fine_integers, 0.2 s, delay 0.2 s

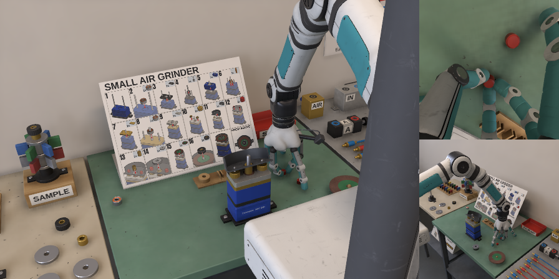R 634 -133 15, -4 -2 -100, 20 98 -2, 10, tips 0 -13 146, 89 -29 145, 8 10 146, -7 10 146, -95 -30 144. Base. Camera -272 417 775, 80 -29 -53, -37 -93 -5
63402,-13295,1452,-3061,-30908,306,1003,0,-1309,14637,8882,-2873,14495,814,1025,14618,-747,1049,14593,-9451,-3046,14351,0,0,0

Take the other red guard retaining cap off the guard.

63392,-13275,1399,-3050,-30904,309,1252,0,-1409,14637,8855,-2855,14509,928,1153,14639,-889,1178,14611,-9551,-3046,14351,-1,-4,0
